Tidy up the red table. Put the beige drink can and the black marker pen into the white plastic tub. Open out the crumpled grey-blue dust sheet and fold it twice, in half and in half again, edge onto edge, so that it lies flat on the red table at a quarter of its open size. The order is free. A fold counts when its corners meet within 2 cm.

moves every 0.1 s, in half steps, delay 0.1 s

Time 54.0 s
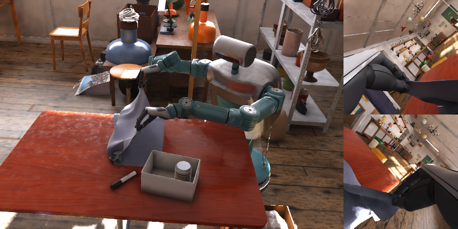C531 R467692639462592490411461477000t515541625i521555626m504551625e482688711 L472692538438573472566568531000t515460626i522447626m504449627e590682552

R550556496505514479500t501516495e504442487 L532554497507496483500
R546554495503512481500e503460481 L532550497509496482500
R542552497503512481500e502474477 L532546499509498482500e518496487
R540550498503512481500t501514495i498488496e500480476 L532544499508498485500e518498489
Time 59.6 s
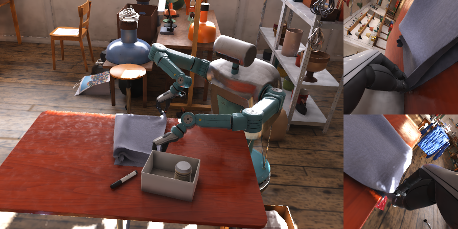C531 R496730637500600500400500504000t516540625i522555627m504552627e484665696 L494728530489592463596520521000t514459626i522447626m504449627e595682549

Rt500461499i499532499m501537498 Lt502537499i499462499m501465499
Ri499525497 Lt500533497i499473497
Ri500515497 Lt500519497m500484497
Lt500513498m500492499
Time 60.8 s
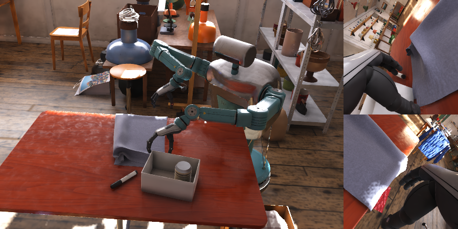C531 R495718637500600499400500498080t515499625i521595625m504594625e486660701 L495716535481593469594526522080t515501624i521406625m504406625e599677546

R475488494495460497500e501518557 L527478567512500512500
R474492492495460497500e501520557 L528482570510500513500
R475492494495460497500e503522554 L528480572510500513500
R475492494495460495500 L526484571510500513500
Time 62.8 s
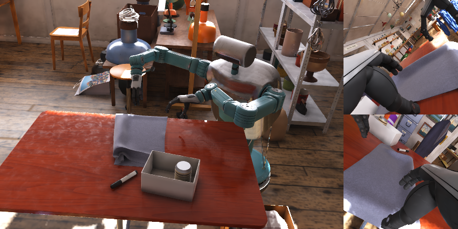C531 R462711635514597480486483403080t515499625i521595625m504594625e488680731 L512711606449584482579554528080t515500624i521406625m504406625e587679555

R443516525466480503500 L505512566497500507500
R445518525464482504500 L507510566497500507500
R449524524462484504500 L506512564497498507500e456524554
R455530524460490504500 L505512558497498507500e462536551
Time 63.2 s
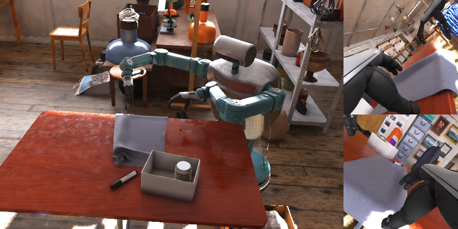C531 R450714640516590459500458409080t515499625i521595625m504594625e488686732 L513713620445581480576559528080t515500624i521406625m504406625e577681566

R461534523460494502500e499546492 L504508548
R471534521464500504500e504558497 L503504530
R481536517470504503500e508566501
R484538515474506502500e514570502
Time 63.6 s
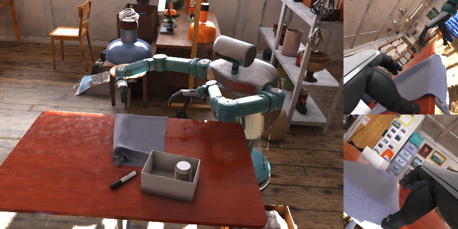C531 R442720644516575436506435424080t515499625i521595625m504594625e488695731 L514714630443579478574561528080t515500624i521406625m504406625e571686575

R488542514472510503500e521578503
R488546516468514503500e529584503
R491550518466518503500e534588498
R491554518466520503500e537588492
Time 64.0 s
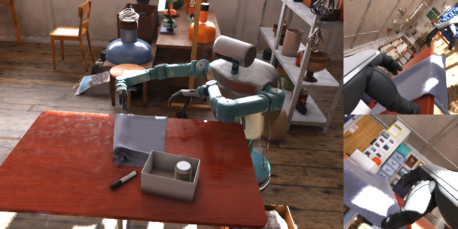C531 R439728647509560421503420440080t515499625i521595625m504594625e492711731 L514714630443579478574561528080t515500624i521406625m504406625e571686575

R493546517470518503500e534574486
R494536511478514504500e525558482 L500500500
R497520507488506502500e516534485
R500508502496502501500
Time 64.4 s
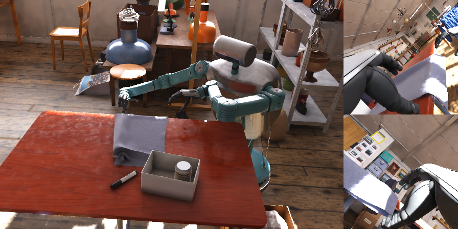C531 R437737649497542409499409458080t515499625i521595625m504594625e499727729 L514715630443579478574561528080t515500624i521406625m504406625e571686575

hold
hold
hold
L499504496503504493500
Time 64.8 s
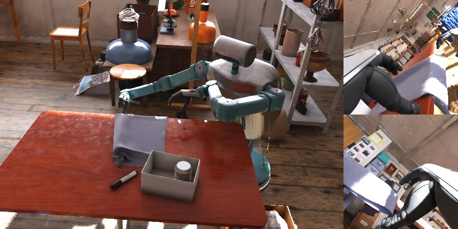C531 R437738650496541409498409459080t515499625i521595625m504594625e500729728 L514714630443579478574561528080t515500624i521406625m504406625e571686575

L498506490507510483500
L495510485510516472500
L495514485511518466500
L495514483510520462500
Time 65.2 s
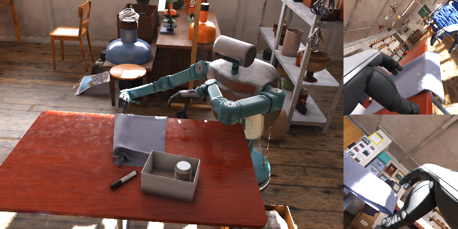C531 R437738650496541409498409459080t515499625i521595625m504594625e500729728 L514716629451586485582551525080t515501624i521406625m504406625e574687570

L495514483508522460500
L495514483508522460500
L495516485506520461500
L495516485506520461500
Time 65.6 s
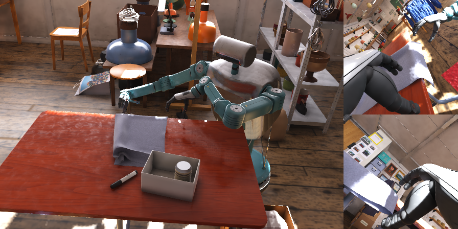C531 R437737650496541409498409459080t515499625i521595625m504594625e500729728 L514720626476597496596524513080t515501624i521406625m504406625e579687564

L496518487504520463500
L496526488501518469500
L497534492500514476500e495504507
L497534494500508486500
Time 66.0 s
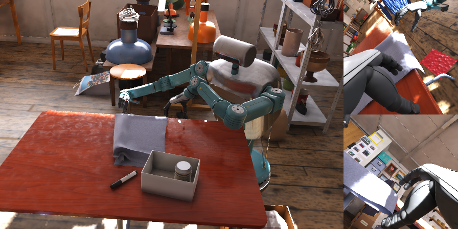C531 R437737650496541409498409459080t515499625i521595625m504594625e500729728 L514724623502600500600498500080t515501624i521406625m504406625e579687563

L498528498
L500518500
L500506500500500500500
L502504500500500498500
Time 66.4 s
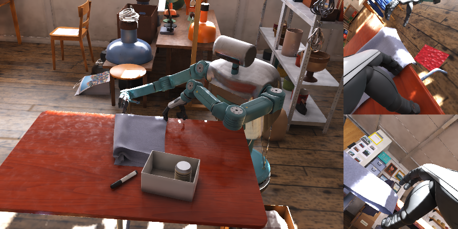C531 R437737650496541409498409459080t515499625i521595625m504594625e500729728 L513729622508600500600492496079t515501624i521406625m504406625e579689564

hold
Lm500499500
hold
hold
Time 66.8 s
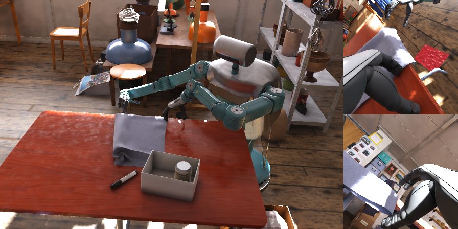C531 R437737650496541409498409459080t515499625i521595625m504594625e500729728 L513729622508600500600492496080t515501624i521406625m504406625e579689564

Lm500499501
hold
hold
hold
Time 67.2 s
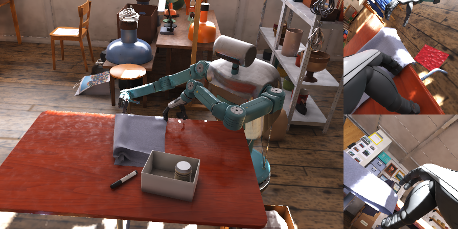C531 R437737650496541409498409459080t515499625i521595625m504594625e500729728 L514729622508600500600492496080t515500624i521406625m504406625e579689564

L495506497
L489504492
L486504490
L486504490
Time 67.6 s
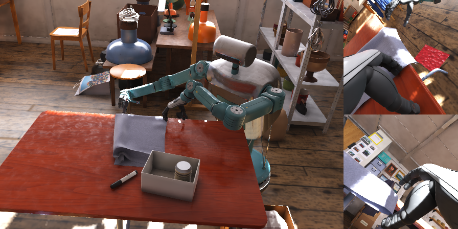C531 R437737650496541409498409459080t515499625i521595625m504594625e500729728 L512729622508600500600492496079t515500624i521406625m504407625e579689564

L487504492
L487504492
L491504495m499498500
hold
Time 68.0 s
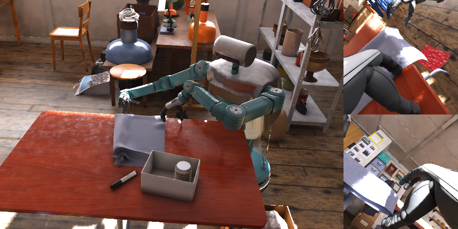C531 R437737650496541409498409459080t515499625i521595625m504594625e500729728 L510729620508600500600492496079t515500624i521406625m505407625e578689564

Li500499500m499497500
L500504498
hold
hold
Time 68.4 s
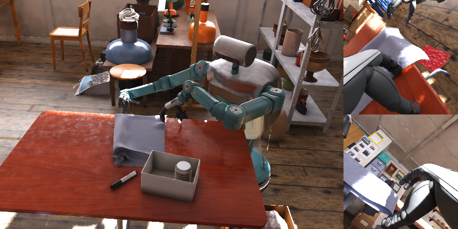C531 R437737650496541409498409459080t515499625i521595625m504594625e500729728 L509729620508600500600492496080t515500624i521406625m504406625e578689565

hold
hold
hold
hold
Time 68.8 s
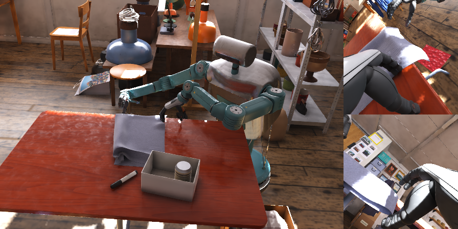C531 R437737650496541409498409459080t515499625i521595625m504594625e500729728 L509729620508600500600492496080t515500624i521406625m504405625e578689565

L500488498
L500470500500498500500
L497460507500494510500m500501500
L496462513499488520500
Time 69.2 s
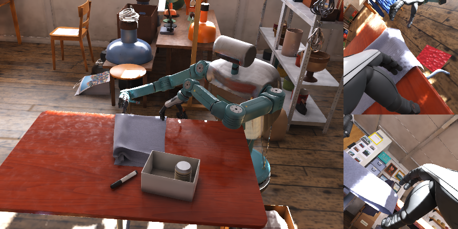C531 R437738650496541409498409459080t515499625i521595625m504594625e500729728 L509725620507600500600493497081t515500624i521405625m504404625e578688565

L492472515499482531500
L491484518498478535500e497494505
L491490522496476537500e492496511
L490490524494476539500e487488518
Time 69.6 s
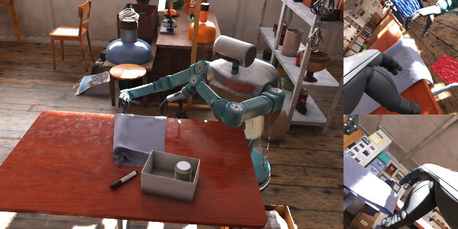C531 R437737650496541409498409459080t515499625i521595625m504594625e500729728 L507720623485599498598515510080t515500624i521405625m504405625e578686565

L490490524492478540500e480488528
L489492522492478538500
L491502520490478538500
L493512519488480538500e473530545
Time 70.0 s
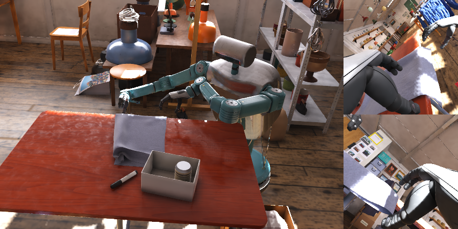C531 R437738650496541409498409459080t515499625i521595625m504594625e500729728 L503718628459591488587542525080t515500624i521405625m504405625e574684570

L495524517486480539500e477558546
L496532515486482537500e481574546
L500528512487486531500e490568538
L499520508489490522500e495552529
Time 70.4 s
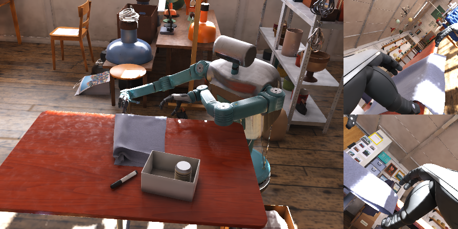C531 R437738650496541409498409459080t515499625i521595625m504594625e500729728 L502723631439575474569566530080t515500624i521405625m504405625e569695580

L499510504e499528516
hold
L500502500500500500500
hold
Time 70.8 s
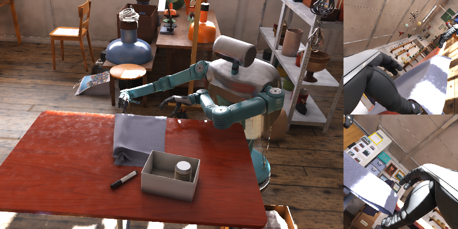C531 R437737650496541409498409459080t515499625i521595625m504594625e500729728 L502724631435569469563572530080t515500624i521405625m504405625e569702583

L500500500
R504500499 L500500500t500495500i500503500m500503500
R524502500492498499500e519522507 L503508504t500490500i500509500m500508500
R551506500484498501500e544546511 L506516509t500486500i500512500m500512500e501522508
R581512497478496500500e570570509 L508518513t500487500i500512500m500512500e504530510
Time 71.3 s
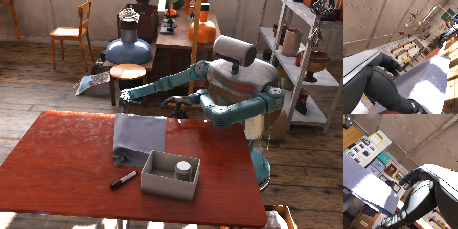C531 R439737650497539408499408461080t515499625i521595625m504594625e501730729 L502725632435570469563572530072t516496624i521409625m504409625e569702584

R601514498472496501500e591584499 L508516513t500488500i500512500m500512500e504530512
R608514501470496501500e605588483 L508518511t500495500i500507500e504528512
R607514499470496501500e608582466 L508520511t500498500i500502500m500501500e506528511
R599512488472496501500e601570447 L508518511t500501500i500502500m500502500e506526511
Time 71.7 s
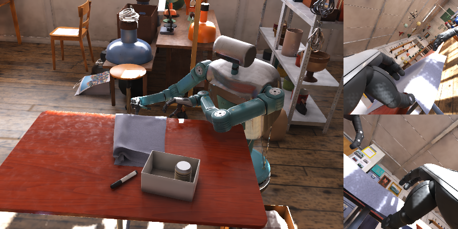C531 R458739649499521402500402479080t515499625i521595625m504594625e519747729 L503729634435570469563572530043t516482624i521424625m504423625e570708586

R585510474476496500500e588558431 L508518511t499497500i500504500m500504500e506526511
R556506458484496499500e556538432 L508518511e506526511
R530500447e524520447 L508516511t500498500i500502500m500501500e506524511
R513498443 L505510507t501493499i500505499m500502499
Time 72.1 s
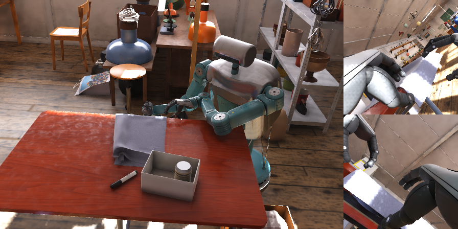C531 R476741644500505400500400495080t515499625i521595625m504594625e538759716 L505732637435570469563572530038t515480624i521427625m504427625e571714588

R507496446 Lt500501500i500501500m500501500
R505490459 Lt500496500i500503500m500502500
R504482473 Lt500501501i500498501m500500501
R502476489
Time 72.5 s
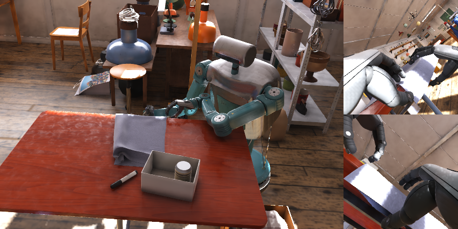C531 R478740633501504400500400496080t515499625i521595625m504594625e538760710 L506734637435570469563572530034t515478624i521430625m504428625e571716589

R500470502504500501500 Li500498500
R500468512506500501500 Lt500501500
R501466516508500501500
R500466514510500500500
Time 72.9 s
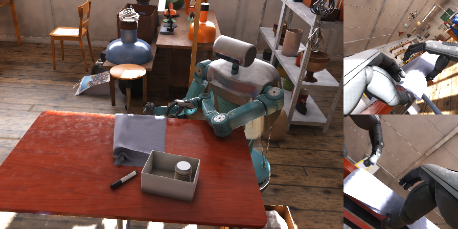C531 R478734633501506400500400494080t515499625i521595625m504594625e537760711 L506734637435570469563572530035t515478625i521428625m504428626e571716589

R500464512512500500500e486488539
R500464510512500500500e484486539
R501468508510500500500e485486533
R501480504 Lm500500499
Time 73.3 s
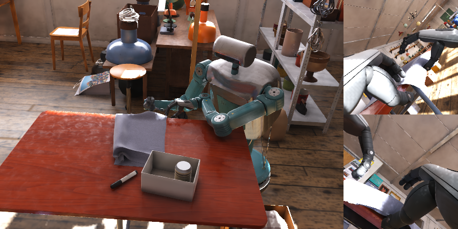C531 R478727635501515401500401485080t515499625i521595625m504594625e535757719 L506734637435570469563572530035t515478625i521428625m504428626e571716589

R500492502502500500500
hold
hold
hold
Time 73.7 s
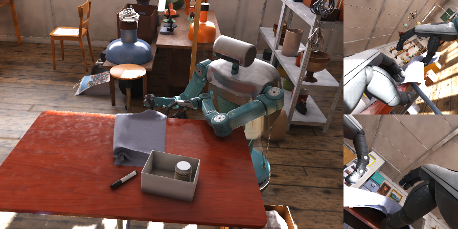C531 R478724636501518402500402482080t515499625i521595625m504594625e533756721 L506734637435570469563572530035t515478625i521428625m504428625e571716589

hold
R500490500 L498494500t500505500i500495500m500495500
R500480500 L498486500t500508500i500493500m500493500e502508502
R500472502 L498482500e504512501
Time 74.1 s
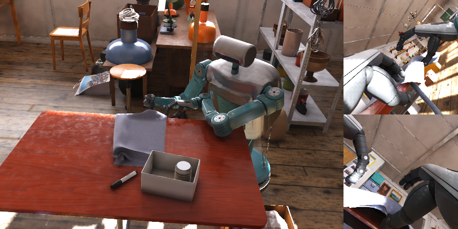C531 R478723636501518402500402482080t515499625i521595625m504594625e533756721 L506733637435570469563572530037t515479625i521427625m504427625e571715589

R500472502 L498484498i500497500e504510501
R500474502 L498484498t500501500e502508502
R500476500 L498484500e503508504
R500486500 L500490500
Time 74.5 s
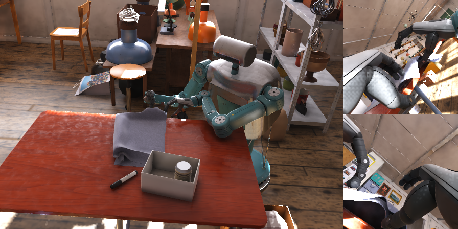C531 R478718636501518402500402482080t515499625i521595625m504594625e531755723 L505730637435570469563572530050t515486625i521421625m504421625e572718589

hold
R500500500
hold
hold
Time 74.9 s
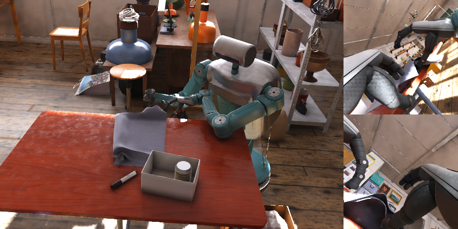C531 R478716636501518402500402482080t515499625i521595625m504594625e531754723 L505728637435570469563572530050t515486625i521421625m504421625e572718589

hold
hold
hold
hold
hold
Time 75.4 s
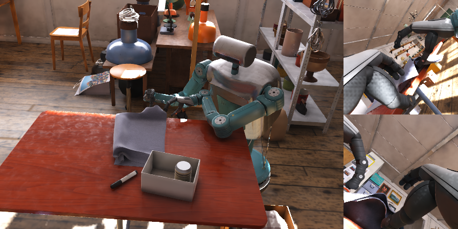C531 R478716636501518402500402482080t515499625i521595625m504594625e531755723 L505728637435570469563572530050t515486625i521421625m504421625e572718589

Le487468496
Le479442495
L498498500e477432498
Le480434501
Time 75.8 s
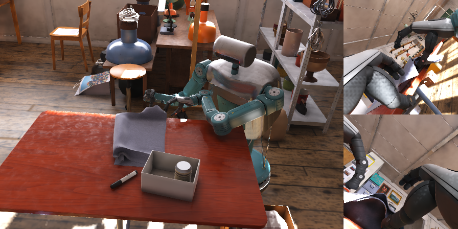C531 R478716636501517402500402483080t515499625i521595625m504594625e531755723 L505728637435569469563572530050t515486625i521421625m504421625e570712588

Le483434505
Le485438508
hold
hold
